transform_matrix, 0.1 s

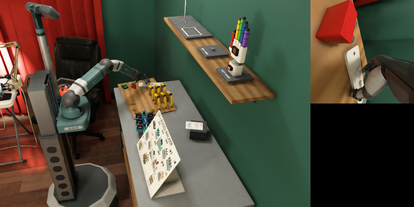R 653 524 22, 67 -6 -74, 10 100 0, 38, tips 14 10 124, 14 83 125, 7 43 69. Base. Camera 323 -1482 1258, 15 80 -58, 98 -18 0
matrix: -0.740 0.098 0.666 0.653 0.075 0.995 -0.063 0.524 -0.669 0.003 -0.744 0.022; gripper: 0.038; thumb: 0.014 0.010 0.124; index: 0.014 0.083 0.125; middle: 0.007 0.043 0.069
base: 0.000 0.000 0.000

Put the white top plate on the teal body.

matrix: -0.740 0.099 0.665 0.652 0.077 0.995 -0.063 0.524 -0.668 0.005 -0.744 0.022; gripper: 0.045; thumb: 0.015 0.006 0.124; index: 0.015 0.087 0.125; middle: 0.007 0.043 0.070
